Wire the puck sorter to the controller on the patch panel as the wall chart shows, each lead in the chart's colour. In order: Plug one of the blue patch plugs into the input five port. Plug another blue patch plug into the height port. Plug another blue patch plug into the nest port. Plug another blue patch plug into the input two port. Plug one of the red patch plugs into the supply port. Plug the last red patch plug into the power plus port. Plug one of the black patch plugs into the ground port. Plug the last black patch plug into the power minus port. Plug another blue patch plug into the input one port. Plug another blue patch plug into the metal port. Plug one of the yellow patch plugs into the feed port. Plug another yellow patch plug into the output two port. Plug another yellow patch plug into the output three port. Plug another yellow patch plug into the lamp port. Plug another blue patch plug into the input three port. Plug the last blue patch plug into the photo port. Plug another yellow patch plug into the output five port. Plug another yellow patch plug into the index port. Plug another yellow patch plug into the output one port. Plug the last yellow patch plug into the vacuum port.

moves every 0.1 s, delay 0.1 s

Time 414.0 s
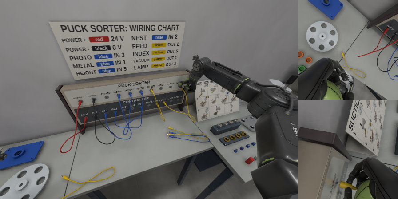C536 R551590406434567534575564518000t516535606i519556608m506545563r490542556l478541551e595553315 L404571285584549522553418478014t517474606i517432608m507456574r490460566l479461559e369555197 E483536

R499497505499502500500
R497496509498503500500
R496495510
R496496511
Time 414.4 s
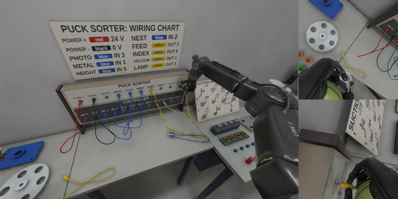C536 R551590408435568534575564515000t515535606i519556608m506545563r490542556l478541551e592552318 L404571285584549522553418477014t517474606i517432608m507456574r490460566l479461559e369555197 E483536

R495498510
R496499507
R497500508
R498500509
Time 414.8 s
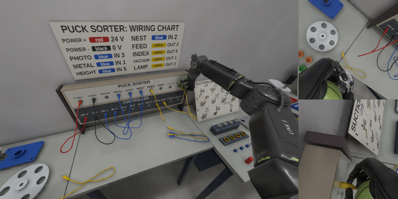C536 R550590410435568535575564515000t514536605i519556608m506545563r490542556l478541551e590552319 L404571285584549522553418477014t517474606i517432608m507456574r490460566l479461559e369555198 E483536

R498498510
R497497510e493493503
R497498509e494494503
R497499508e495498503
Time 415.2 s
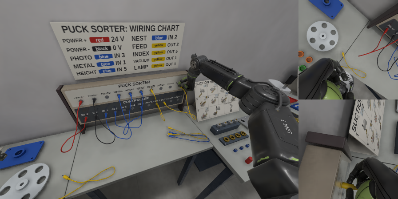C536 R550589410436568535575564514000t512536605i518556608m506545563r490542556l478541551e589550320 L404571285584549522553418477014t517474606i517432608m507456574r490460566l479461559e369555198 E483536

R498499504
R499499501
R499499500
R499499501500500500500
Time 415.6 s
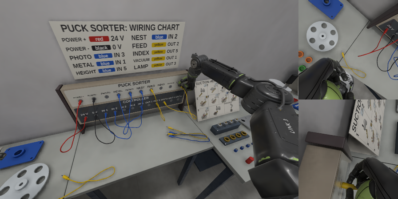C536 R550589409435568535575564515000t513536605i519556608m506545563r490542556l478541551e591550318 L404571285584549522553418478014t517474606i517432608m507456574r490460566l479461559e369555197 E483536

hold
hold
hold
R499499502
R499499503
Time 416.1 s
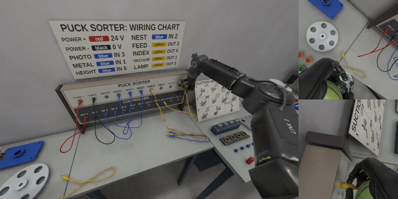C536 R550589409436568535575564514000t513536605i519556608m506545563r490542556l478541551e591550318 L404571285584549522553418478014t517474606i517432608m507456574r490460566l479461559e369555197 E483536

Rt505513494i503486492r500501500
R499499503t502505498i501495497r500501500
Rt500499500i500501500r500499500
Rt500496501i500503500r500499500
Rt500494502i499505500
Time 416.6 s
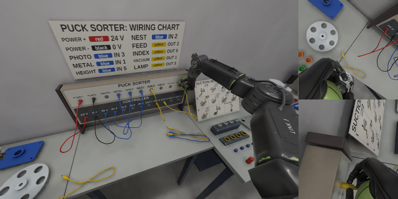C536 R550589409436568535575564515001t513535605i518557608m506545563r490542556l478541551e590550318 L404571285584549522553418478014t517474606i517432608m507456574r490460566l479461559e369555197 E483536

Rt502490500i499511499m500499505r500499504l500500503
Rt503493502m500499506l500499503
Rt504497500i500505500m500500506r500499507l501498506
Ri500501500m500500506r500499506l500499503
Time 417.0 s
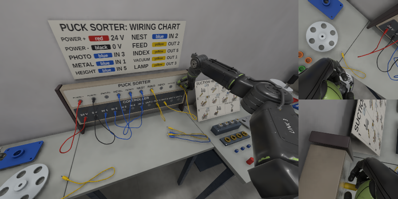C536 R550589409435568535575564515015t515526607i517568608m506544568r490541560l478541553e591550317 L404571284584549522553418478014t517474606i517432608m507456574r490460566l479461559e369555196 E483536

R503497498m500500505r500500506
R505495497t500499500i499501500m500499504r500500504l500500502
R509490492500500499500r500500503
R514486485501500497500t500497500i499503500m500500501r500500501
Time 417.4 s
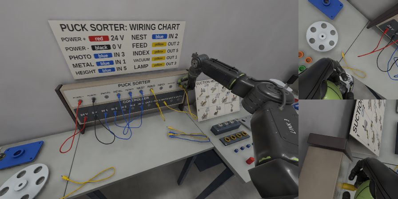C536 R552588409436568535575564515015t517526607i517568608m506544573r490540566l478540557e592549316 L404571284584549522553418478014t517474606i517432608m507456574r490460566l479461559e369555196 E483536

R517484474502498495500i500502500r500500499l500500502
R518487464502497494500
R514496455502495494500
R508507449502492493500l501499501
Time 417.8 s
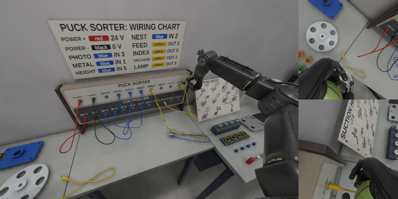C536 R558582397440572535580558519019t517523607i517570608m506544574r490540566l478540559e605549307 L404571284585549522553418478014t517474606i517432608m507456574r490460566l479461559e369554196 E483536

R502519444502489493500
R498528441502487494500
R497530438503487494500t500501500
R497529437503487494500i500499500
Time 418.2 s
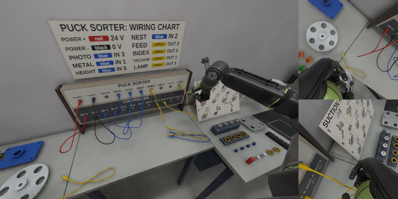C536 R559592373442576529581549534019t517523607i517570608m506544574r490540566l479539560e618555291 L404571285585549522553418478014t517474606i517432608m507456574r490460566l479461559e369555197 E483536

R497529437503486495500
R496531439503486495500
R492533450505484493500
R488536466507480492500i500499500
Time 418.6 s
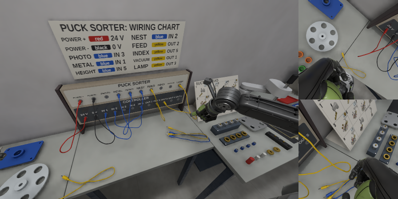C536 R558605347444580522576539552018t517524607i517569608m506544574r490540566l479539560e626558275 L404571285584549522553418478014t517474606i517432608m507456574r490460566l479461559e369555197 E483536

R484540488510475491500t500503499i500497499l500500499
R481544507512471491500t500502500i500498500
R477546519514469492500t500503499i500497499
R477546522515470493500t500499500i500500501
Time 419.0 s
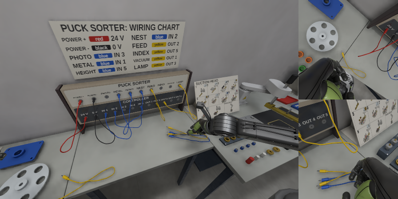C536 R551623344448584515554519582015t517526606i517567607m506544574r490540566l479539559e625559279 L404571285584549522553418478014t517474606i517432608m507456574r490460566l479461559e369555198 E483536

R479541519514476495500t500501499i500498499e487509531
R483533515510483497500t500500501i500501500
R489522510506490499500
R494514504
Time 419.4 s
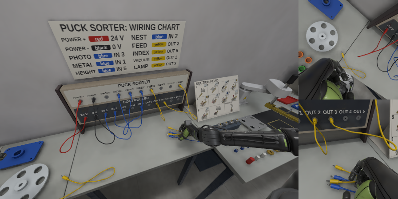C536 R542641351449585512524501597013t517527607i517567607m506544574r490540566l479539559e619563289 L404571285584549522553418478014t517474606i517432608m507456574r490460566l479461559e369555197 E483536

R497505501
hold
hold
hold
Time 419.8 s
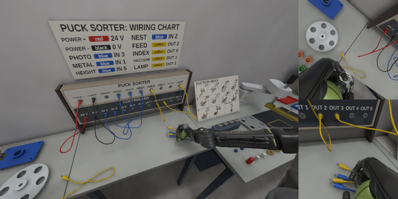C536 R541642351448585512524501597014t517527607i517567607m506544574r490540566l479539559e618564290 L404571285584549522553418478014t517474606i517432608m507456574r490460566l479461559e369555197 E483536

hold
R496507501505499499500
R492515502509497498500
R490519502509497498500
R491518501507498499500
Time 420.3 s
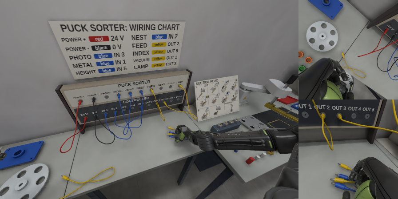C536 R539646352450585518521492597014t517527607i517567607m506544574r490540566l479539559e616568294 L404571285584549522553418478014t517474606i517432608m507456574r490460566l479461559e369555197 E483536

R494515499
R497511497500500500500
R499506494496500501500
R499503491493500501500
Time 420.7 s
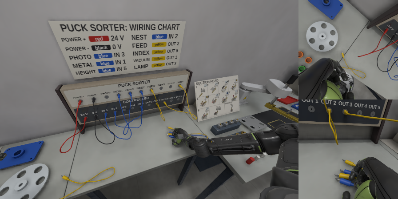C536 R536653352450584520520489597013t517527607i517567607m506544574r490540566l479539559e613572296 L404571285584549522553418478014t517474606i517432608m507456574r490460566l479461559e369555197 E483536

R498503489492500501500
R497502490493500502500t500499500i500499501
R498502493495500501500l500500501
hold
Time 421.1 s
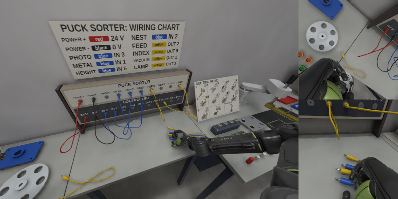C536 R535653348448585512520499598014t517527607i517567608m506544574r490540566l479539559e614570296 L404571285584549522553418478014t517474606i517432608m507456574r490460566l479461559e369555197 E483536

hold
hold
Rl500501500
Rt500505500i500495500
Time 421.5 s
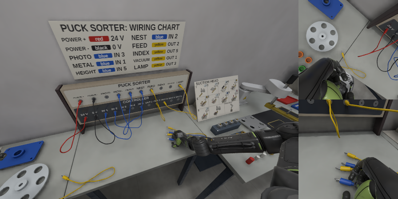C536 R535653348449585511520500598013t517527606i517567608m506544574r490540566l479539560e614570296 L404571285584549522553418478014t517474606i517432608m507456574r490460566l479461559e369555197 E483536

hold
Ri500495500
Ri501495500
Rt500501500i501495500
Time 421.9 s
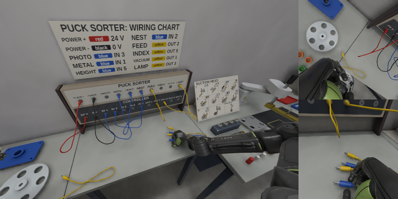C536 R535653348449585511520500598006t517532606i518561608m507544574r490540566l479539560e614570296 L404571285584549522553418478014t517474606i517432608m507456574r490460566l479461559e369555197 E483536

R499500499t500502500i501495500
R499498499t500503500i500495500
R499495499t500502500i500500499
R499491500t501506497i501493496m500500499r500500499l500500499
